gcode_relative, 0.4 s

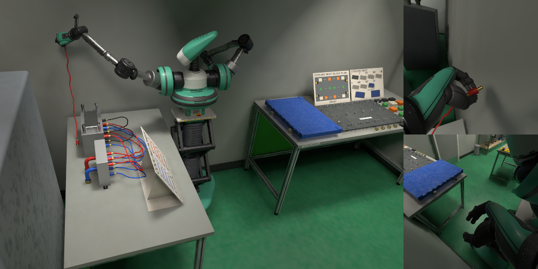R 250 -291 1140, 26 -42 -87, -94 -30 -13, 29, tips 15 25 124, 24 69 125, 6 68 125, -10 40 66, -21 39 59. L 270 792 1446, 76 4 -65, 1 -100 -5, 14, tips 16 -34 124, 23 -63 125, 6 -63 125, -10 -43 56, -22 -42 51. Base. Camera -1794 612 2093, 77 -30 -56, -31 -95 8

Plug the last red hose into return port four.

T1 G91 G1 X0.0 Y0.0 Z0.0 A0.0 B0.0 C0.0 S28.5
T2 G91 G1 X-2.2 Y-45.2 Z63.2 A-0.1 B-5.2 C-1.7 S0.0
T2 M100 (thumb) 0.0 -4.7 -2.7
T2 M100 (index) -0.3 2.6 -1.6
T2 M100 (middle) 0.3 2.3 -1.6
